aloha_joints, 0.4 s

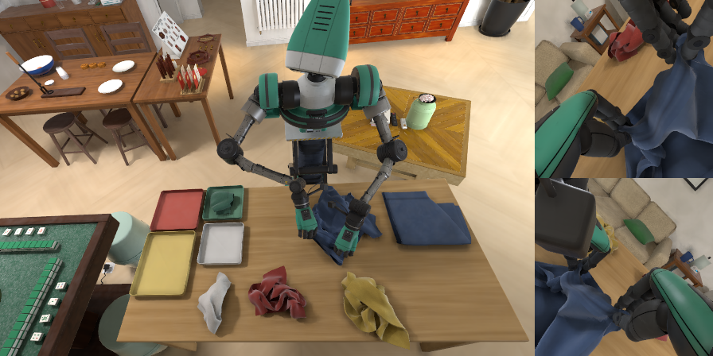R joints 67 39 -79 103 30 -60 60, 554 -60 111, 14 3 -99, 96 23 14, 0, tips 17 39 123, 21 54 127, 3 48 126, -13 47 122, -27 49 109. L joints 51 23 -54 77 41 -57 11, 599 54 51, 0 -1 -100, -87 50 0, 0, tips 14 -45 124, 23 -56 127, 6 -45 123, -13 -47 121, -28 -49 109. Torso joints 285. Base. Camera 1022 -144 1108, -61 -8 -79, -1 100 -9
[0.890, 0.397, -0.936, 1.338, 0.721, -0.990, 0.194, 0.00, 0.014, -0.045, 0.124, 0.023, -0.056, 0.127, 0.006, -0.045, 0.123, -0.013, -0.047, 0.121, -0.028, -0.049, 0.109, 1.164, 0.681, -1.384, 1.794, 0.516, -1.048, 1.042, 0.00, 0.017, 0.039, 0.123, 0.021, 0.054, 0.127, 0.003, 0.048, 0.126, -0.013, 0.047, 0.122, -0.027, 0.049, 0.109, 0.285, 0.000, 0.000, 0.000]

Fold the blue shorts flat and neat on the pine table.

[0.892, 0.389, -0.937, 1.322, 0.719, -0.982, 0.190, 0.00, 0.020, -0.082, 0.101, 0.019, -0.028, 0.113, 0.005, -0.039, 0.119, -0.013, -0.048, 0.121, -0.028, -0.049, 0.109, 1.163, 0.681, -1.383, 1.782, 0.519, -1.038, 1.035, 0.00, 0.021, 0.076, 0.102, 0.018, 0.027, 0.114, 0.005, 0.035, 0.119, -0.013, 0.047, 0.122, -0.027, 0.049, 0.109, 0.285, 0.000, 0.000, 0.000]
